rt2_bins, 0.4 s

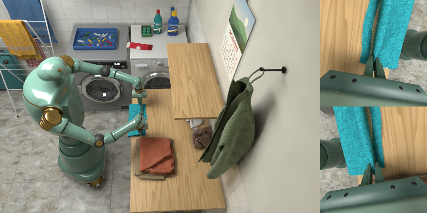R 576 -115 902, 3 25 -97, 100 4 4, 8. L 575 136 902, 3 -25 -97, -100 5 -4, 6. Base. Camera 615 -1070 2450, 6 60 -80, 100 -6 3

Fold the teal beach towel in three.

0 138 129 125 128 156 129 236 138 128 124 127 156 129 246 128 128 128
